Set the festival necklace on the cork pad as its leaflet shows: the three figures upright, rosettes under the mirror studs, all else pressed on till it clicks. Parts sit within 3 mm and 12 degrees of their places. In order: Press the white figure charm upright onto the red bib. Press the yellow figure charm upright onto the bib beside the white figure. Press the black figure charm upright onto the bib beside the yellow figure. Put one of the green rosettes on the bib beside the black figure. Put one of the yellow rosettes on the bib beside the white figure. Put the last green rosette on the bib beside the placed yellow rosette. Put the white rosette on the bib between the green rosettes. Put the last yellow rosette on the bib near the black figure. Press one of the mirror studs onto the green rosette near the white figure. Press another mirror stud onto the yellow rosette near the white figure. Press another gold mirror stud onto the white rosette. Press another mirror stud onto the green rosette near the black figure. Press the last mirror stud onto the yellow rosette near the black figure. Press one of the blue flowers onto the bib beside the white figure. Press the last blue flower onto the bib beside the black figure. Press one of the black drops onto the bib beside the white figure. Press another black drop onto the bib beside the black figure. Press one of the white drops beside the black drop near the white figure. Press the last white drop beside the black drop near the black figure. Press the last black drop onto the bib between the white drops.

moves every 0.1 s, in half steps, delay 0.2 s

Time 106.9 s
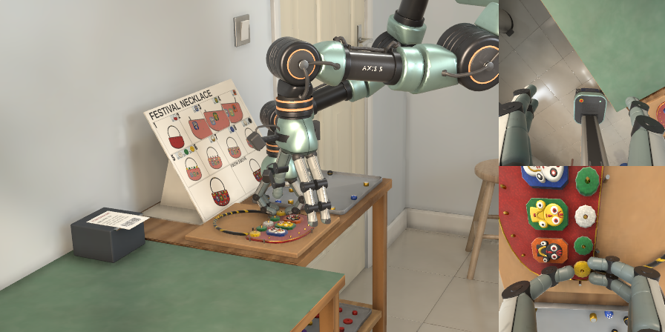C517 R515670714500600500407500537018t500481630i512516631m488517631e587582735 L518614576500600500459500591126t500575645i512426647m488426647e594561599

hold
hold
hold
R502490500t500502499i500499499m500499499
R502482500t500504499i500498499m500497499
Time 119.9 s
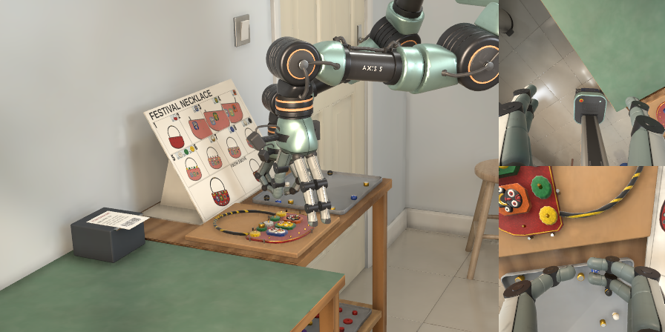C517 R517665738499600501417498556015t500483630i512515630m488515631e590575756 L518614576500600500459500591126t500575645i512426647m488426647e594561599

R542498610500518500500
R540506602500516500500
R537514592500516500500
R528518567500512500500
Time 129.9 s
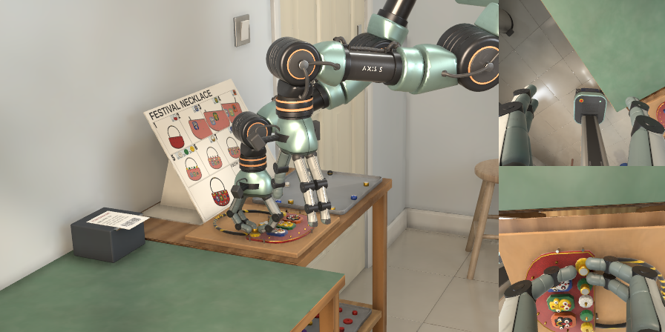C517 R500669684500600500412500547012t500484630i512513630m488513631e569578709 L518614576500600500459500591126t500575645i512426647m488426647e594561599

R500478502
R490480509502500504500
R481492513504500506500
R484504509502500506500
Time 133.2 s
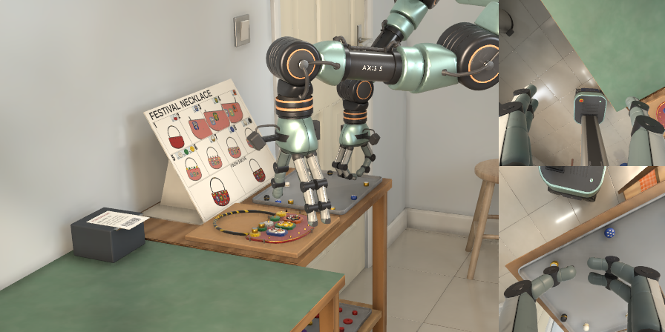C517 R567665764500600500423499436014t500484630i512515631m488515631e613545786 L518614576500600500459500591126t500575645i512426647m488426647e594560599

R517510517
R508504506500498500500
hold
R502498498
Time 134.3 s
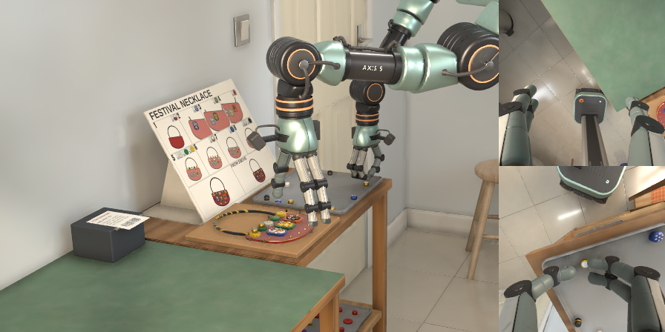C517 R574669772500600500432500427014t500484630i512515631m488515631e616544786 L518614576500600500459500591126t500575645i512426647m488426647e594560599

R502498498
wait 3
R500506498
R498516496
R500520496
R502518496
R502514498
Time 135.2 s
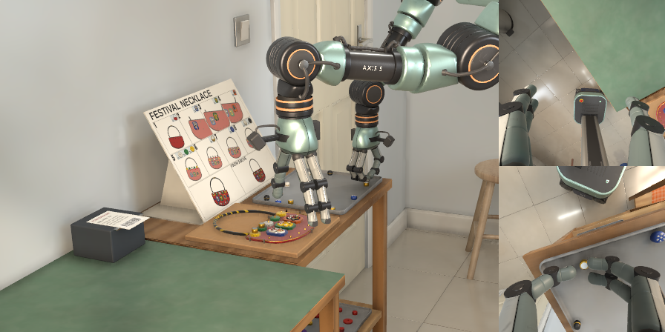C517 R574670772500600500432500427014t500484630i512515631m488515631e617546785 L518614576500600500459500591126t500575645i512426647m488426647e594560599

R502508500
R502502500
hold
hold
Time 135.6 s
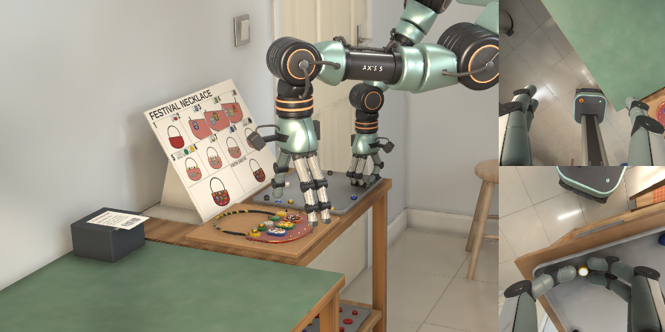C517 R574674772500600500432500427014t500484630i512515631m488515631e618550782 L518614576500600500459500591126t500575645i512426647m488426647e594560599

Rt500505500i500495500m500495500
hold
R502496498t500505500i500495500m500495500
R502492498t500504500i500495500m500495500
R502484500t500499500i500499500m500499500
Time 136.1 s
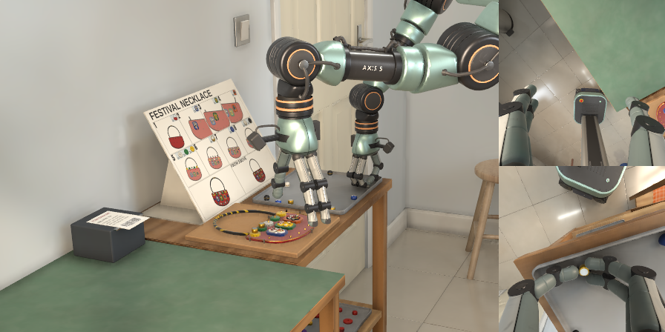C517 R574674772500600500431500427006t500488630i512511631m488511631e618550782 L518614576500600500459500591126t500575645i512426647m488426647e594560599

R502478500t500500499i500499499m500498499
R502478500t500500498m500499498
Rt500503498i500498499m500498499
hold
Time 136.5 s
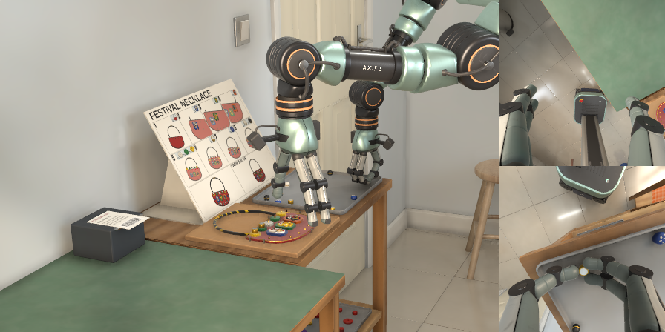C517 R574671772500600500432500427005t500487630i512510631m488510631e617547784 L518614576500600500459500591126t500575645i512426647m488426647e594560599

hold
R502486500
R502474498m500498499
R493470488500504500500
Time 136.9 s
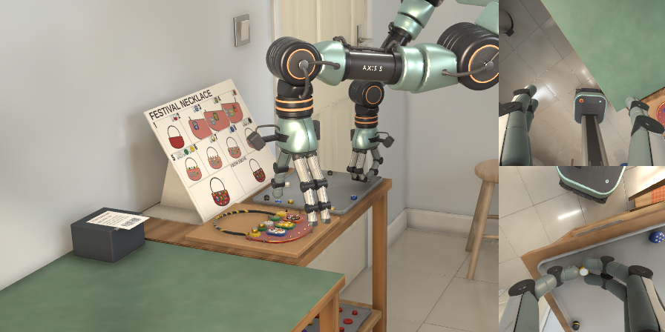C517 R574670772500600500431500427004t500488629i512509630m488510631e617546785 L518614576500600500459500591126t500575645i512426647m488426647e594560599

R480472473500510500500
R457482450500518500500
R438492429500524500500
R425496414500530500500
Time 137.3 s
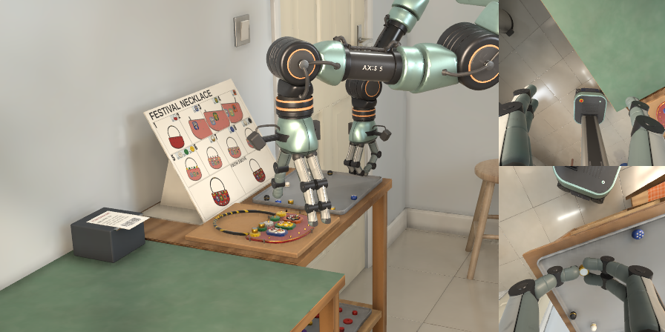C517 R571664768500600500428500430004t500488629i512509630m488510631e613541788 L518614576500600500459500591126t500575645i512426647m488426647e594560599

R419496406500534500500
R417498402500534500500
R412498399500536500500
R415498403502536500500
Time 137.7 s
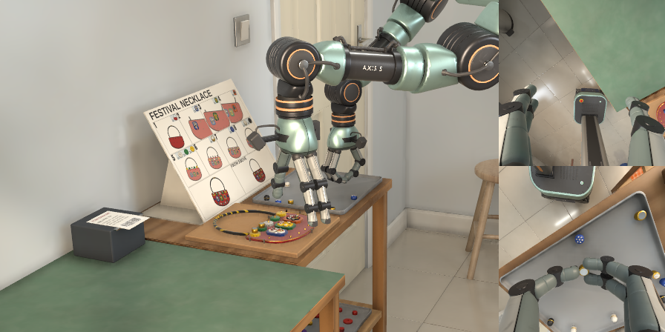C517 R555664751500600499415500448004t500488629i512509630m488510631e612554780 L518614576500600500459500591126t500575645i512426647m488426647e594560599

R415498403502536500500
R415498403500534502500
R417498402500534502500
R414496401500536502500
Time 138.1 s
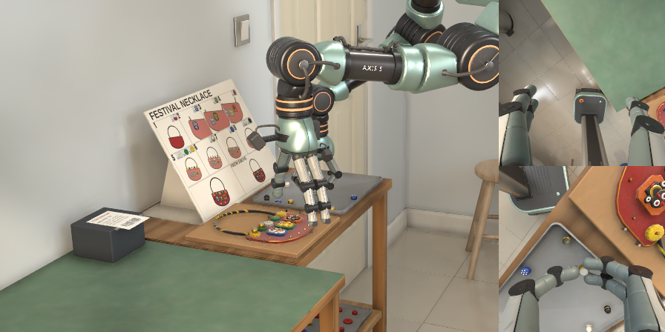C517 R536664730501600500404501471004t500488629i512509630m488510631e605573761 L518614576500600500459500591126t500575645i512426647m488426647e594561599

R417496404500534500500
R423498412500532500500
R432500420500528500500
R453500442500520502500
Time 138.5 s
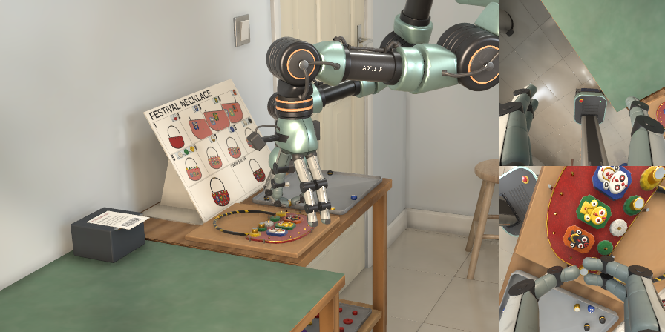C517 R518664710500600499400500495004t500488629i512509630m488510631e592582739 L518614576500600500459500591126t500575645i512426647m488426647e594561599

R472500465500512502500
R487502485500508502500
R496504492
R500506498
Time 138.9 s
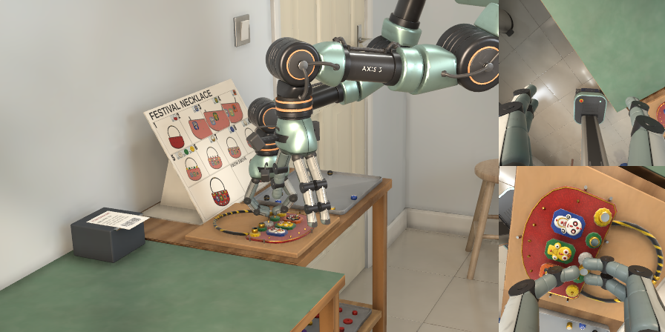C517 R509665700500600500400500509004t500488629i512509630m488510631e582583725 L518614576500600500459500591126t500575645i512426647m488426647e594561599

R500504498
R502504500
R502504500
hold
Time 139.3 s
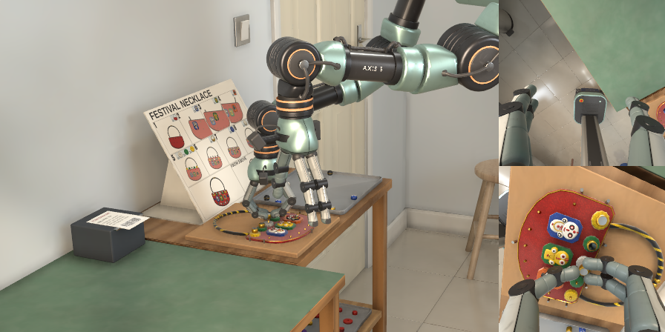C517 R508666699500600500400500510004t500488629i512509630m488510631e580583723 L518614576500600500459500591126t500575645i512426647m488426647e594561599

R502500500
hold
hold
hold
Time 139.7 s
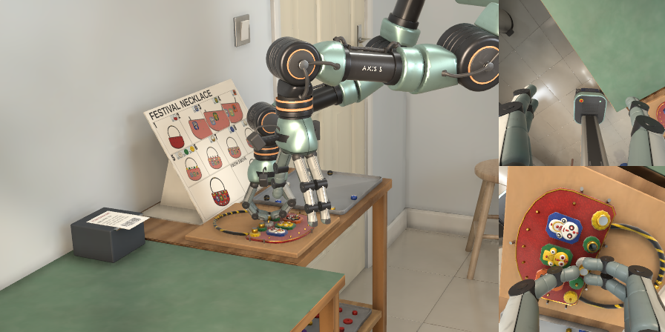C517 R508667699500600500400500510004t500488629i512509630m488510631e580582723 L518614576500600500459500591126t500575645i512426647m488426647e594561599

hold
hold
Rt500501500m500497498
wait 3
R504498502
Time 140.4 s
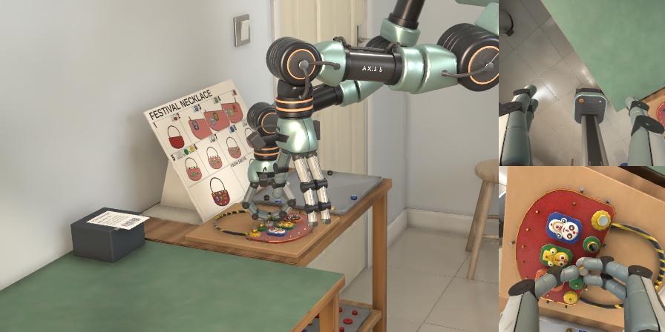C517 R508667699500600500400500510004t500488630i512509630m488509630e580582723 L518614576500600500459500591126t500575645i512426647m488426647e594561599

R504502502
R502506502
hold
R502500500
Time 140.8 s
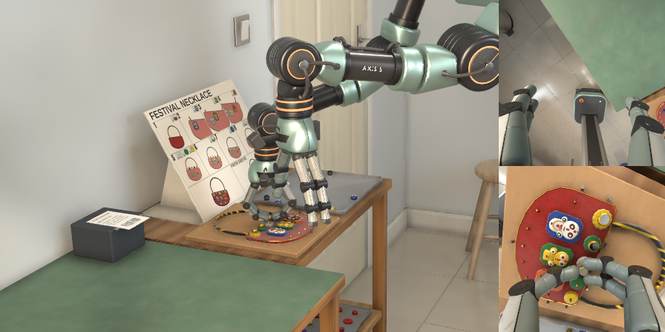C517 R508668699500600500400500510004t500488630i512509630m488509630e580583723 L518614576500600500459500591126t500575645i512426647m488426647e594561599

hold
hold
hold
Rm500499500
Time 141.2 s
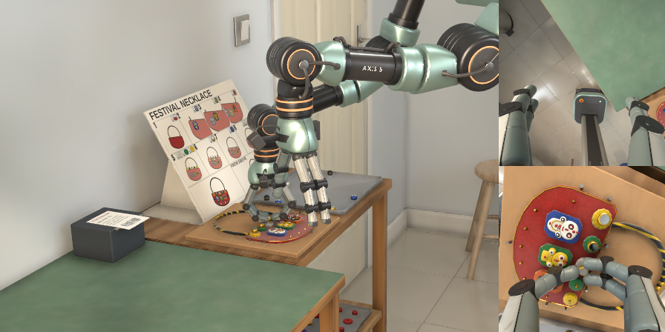C517 R508668699500600500400500510004t500488630i512509630m488509630e580582723 L518614576500600500459500591126t500575645i512426647m488426647e594561599

Rt500501500i500499500
Rt500499500i500501500m500501500
Rt500498500i500503500m500502500
Rt500496500i500504500m500504500
